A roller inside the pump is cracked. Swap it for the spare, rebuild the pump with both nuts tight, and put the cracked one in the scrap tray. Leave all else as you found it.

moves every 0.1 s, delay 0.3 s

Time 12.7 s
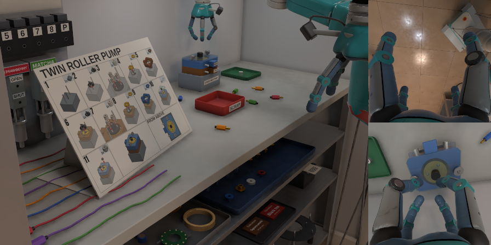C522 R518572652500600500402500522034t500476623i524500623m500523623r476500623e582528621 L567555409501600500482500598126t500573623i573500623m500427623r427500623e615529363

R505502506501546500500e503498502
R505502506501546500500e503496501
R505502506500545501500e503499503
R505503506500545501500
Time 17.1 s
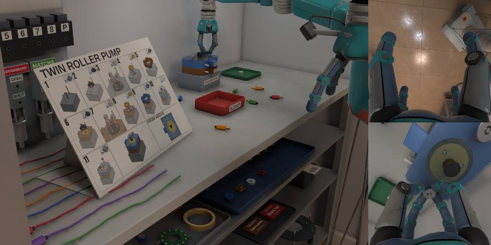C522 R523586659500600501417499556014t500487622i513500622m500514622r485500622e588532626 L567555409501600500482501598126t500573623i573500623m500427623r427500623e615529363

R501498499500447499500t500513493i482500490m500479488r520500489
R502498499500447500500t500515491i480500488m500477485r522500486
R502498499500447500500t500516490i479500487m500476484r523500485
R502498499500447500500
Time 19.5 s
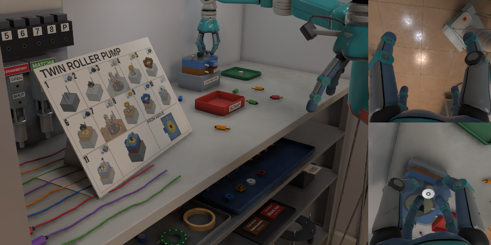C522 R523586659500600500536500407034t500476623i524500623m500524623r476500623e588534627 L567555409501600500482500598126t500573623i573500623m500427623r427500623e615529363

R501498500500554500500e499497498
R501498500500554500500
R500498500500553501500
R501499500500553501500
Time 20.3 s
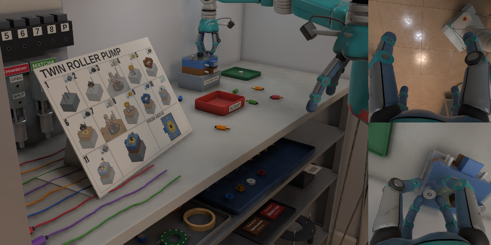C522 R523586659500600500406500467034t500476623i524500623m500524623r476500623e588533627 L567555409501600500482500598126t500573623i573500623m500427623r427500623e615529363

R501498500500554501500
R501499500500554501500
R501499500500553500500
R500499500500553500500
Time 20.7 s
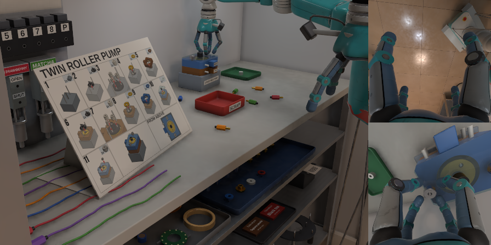C522 R523586658500600500411500545034t500476623i524500623m500524623r476500623e588532626 L567555409501600500482500598126t500573623i573500623m500427623r427500623e615529363

R500499500501553500500
R501498501501554500500
R501498500500554501500e501495499
R501499500500554501500
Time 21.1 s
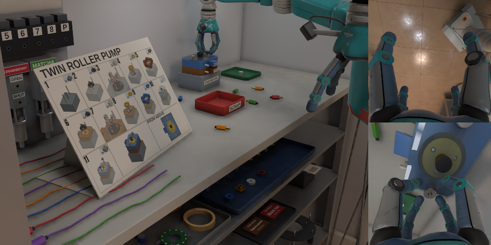C522 R523586658500600500470500595034t500476623i524500623m500524623r476500623e587532626 L567555409501600500482500598126t500573623i573500623m500427623r427500623e615529363

R501498500500553501500
R501499500500553500500
R501499501500553500500
R501498500501553500500t500502500i497500500m500496500r504500500
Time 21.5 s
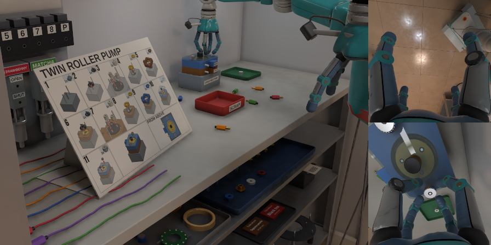C522 R523586658500600500548500588034t500476623i524500623m500524623r476500623e588531626 L567555409501600500482500598126t500573623i573500623m500427623r427500623e615529363

R501498500501553501500t500511500i489500500m500489500r511500500
R501498500500551501500t500503499i495500498m500494498r506500498
R501499500500533500500t500501500i498500500m500497499r503500499
R500499500500512500500t500504500i496500500m500495500r505500500
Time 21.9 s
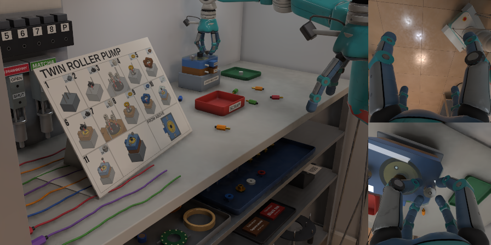C522 R523586659500600500596500527028t500479623i521500623m500521624r479500624e588531626 L567555409501600500482500598126t500573623i573500623m500427623r427500623e615529363

Rt500503501i497500501m500497501r503500501
R501498500500496500500t500504500i496500500m500496500r504500500
R501499500500478500500t500503499i495500498m500495498r505500498e499497499
R501499500500459500500t500510495i486500492m500486492r514500492
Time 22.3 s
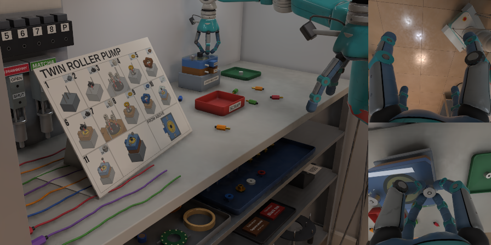C522 R523586659500600500600500498018t500484623i516500623m500515623r485500623e588531626 L567555409501600500482500598126t500573623i573500623m500427623r427500623e615529363

R501499500500449500500t500516491i478500486m500478486r523500486
R501498500500447500500t500517490i476500484m500476484r524500484
R501498500500446499500t500516490i477500485m500477485r523500485
R501498499500446499500
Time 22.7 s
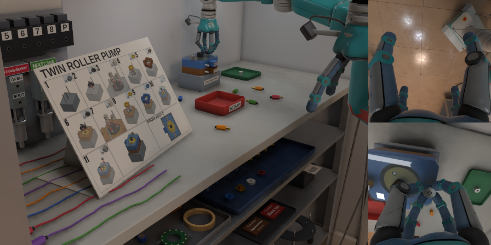C522 R523586659500600500588500547014t500486623i514500622m500513622r487500622e588531626 L567555409501600500482500598126t500573623i573500623m500427623r427500623e615529363

R501498499499446500500
R501498499499446500500t500515491e499499500
R501498499500447500500
R501498499500447500500
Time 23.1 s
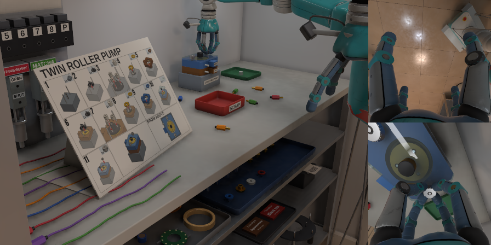C522 R523586659500600500527500596013t500486622i514500622m500513622r487500622e588532626 L567555409501600500482501598126t500573623i573500623m500427623r427500623e615529363

R501498499500447499500
R501498499500446499500
R501498499499446499500
R501498499499446499500e499500498
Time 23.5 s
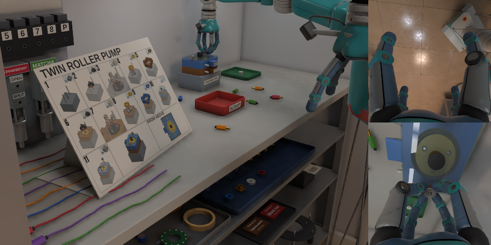C522 R523586659500600501450499587013t500486622i514500622m500513622r487500622e588532626 L567555409501600500482501598126t500573623i573500623m500427623r427500623e615529363

R501498499500447500500
R502498499500447500500
R502498499500447499500
R502498499500446499500
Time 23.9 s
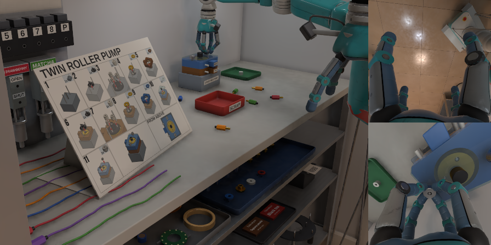C522 R523586659500600500403500524013t500486622i514500622m500513622r487500622e588532626 L567555409501600500482500598126t500573623i573500623m500427623r427500623e615529363

R502498499499446499500
R502498499499446499500e500500499
R502498499500447500500
R502498499500447500500
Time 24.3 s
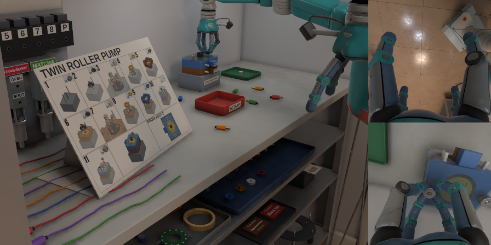C522 R523586659500600500415500447013t500486622i514500622m500513622r487500622e588533627 L567555409501600500482501598126t500573623i573500623m500427623r427500623e615529363

R502498500500446499500
R502498500500446499500
R502498500500447500500e500498501
R502498500499447500500t500513493i482500490m500481489r519500489
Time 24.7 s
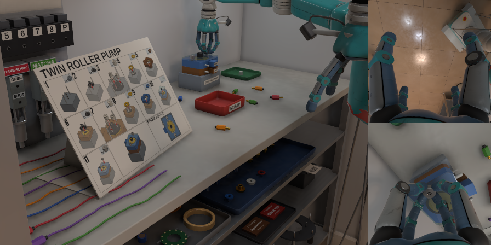C522 R523586659500600500480500402013t500486622i514500622m500513622r487500622e588534627 L567555409501600500482501598126t500573623i573500623m500427623r427500623e615529363

R502498500500446500500t500505498i493500497m500493497r508500497
R502498500500449500500t500499500i501500500m500501500r499500500
R501498500500467500500t500498500i502500500m500502500r498500500
R501499500500487499500t500497499i503500499m500503499r497500499
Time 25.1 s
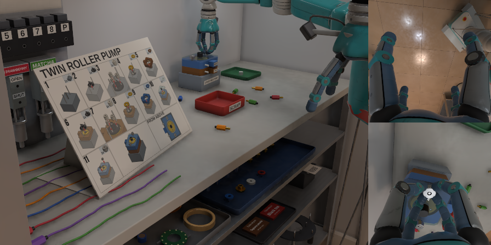C522 R523586659500600500556500417014t500485622i514500622m500513622r487500623e588533627 L567555409501600500482500598126t500573623i573500623m500427623r427500623e615529363

Rt500497500i503500500m500504500r497500500
Rt500493500i507500500m500508500r492500500
R501498500500503501500i506500501
R501498500500521501500i505500501m500506501
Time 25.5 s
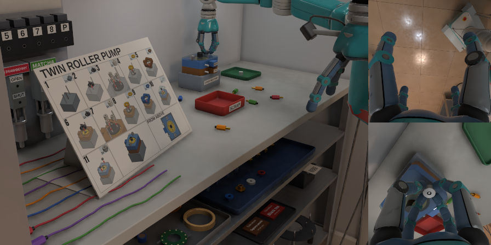C522 R523586658500600500578500438021t500482622i517500622m500516622r483500622e588534627 L567555409501600500482500598126t500573623i573500623m500427623r427500623e615529363

R501499501500541500500
R500499500500551500500e498498498
R500499500500553500500
R501498500500554501500i501500500
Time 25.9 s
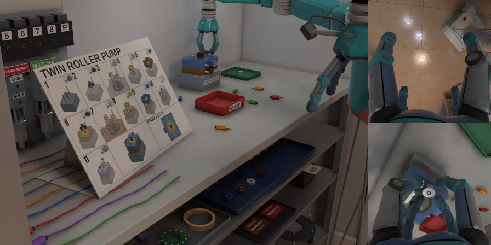C522 R523586659500600500555500417034t500476623i523500623m500523623r477500623e588534627 L567555409501600500482500598126t500573623i573500623m500427623r427500623e615529363

R501499500501554500500
R501498501501553500500
R500499500500553501500e499498500
R501499500500554501500
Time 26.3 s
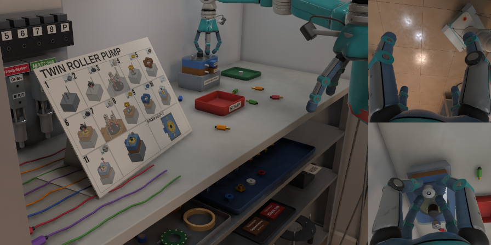C522 R523586659500600500478500402034t500476623i524500623m500524623r476500623e588533627 L567555409501600500482500598126t500573623i573500623m500427623r427500623e615529363

R501498500500554500500
R501498500500554500500
R501499500500554500500e500496498
R501499500500554501500
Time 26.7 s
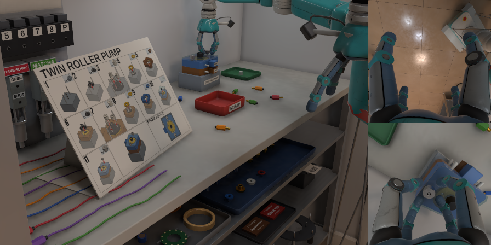C522 R523586659500600500415500448034t500476623i524500623m500524623r476500623e588533627 L567555409501600500482500598126t500573623i573500623m500427623r427500623e615529363

R501498500500553501500
R501499501500553500500
R501499501500554500500
R500499500500554500500
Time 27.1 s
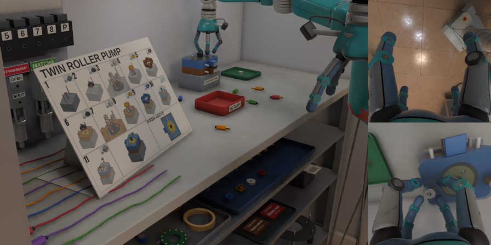C522 R523586658500600500403500525034t500476623i524500623m500524623r476500623e588532626 L567555409501600500482500598126t500573623i573500623m500427623r427500623e615529363

R501498500501553500500
R501498500501553500500
R501498500500554501500e501495499
R501499500500554501500
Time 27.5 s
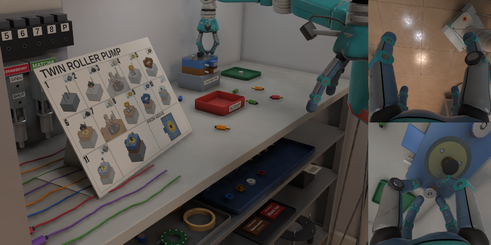C522 R523586659500600500451500587034t500476623i524500623m500524623r476500623e587532626 L567555409501600500482500598126t500573623i573500623m500427623r427500623e615529363

R501498500500554501500
R501499500500554501500
R500499500500554500500
R500498500500554500500
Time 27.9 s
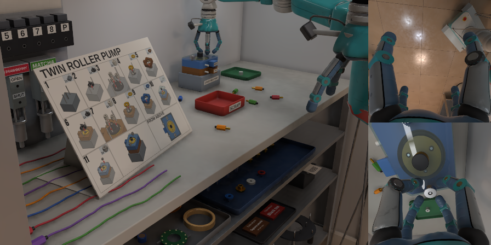C522 R523586658500600500529500596034t500476623i524500623m500524623r476500623e588531626 L567555409501600500482500598126t500573623i573500623m500427623r427500623e615529363

R500498500501553500500t500502500i497500500m500497500r502500500
R501499501501553500500t500510500i489500500m500489500r511500500e500496498
R501499500500551501500t500511501i489500500
R501498500500533501500t500502499i496500498m500495498r504500498
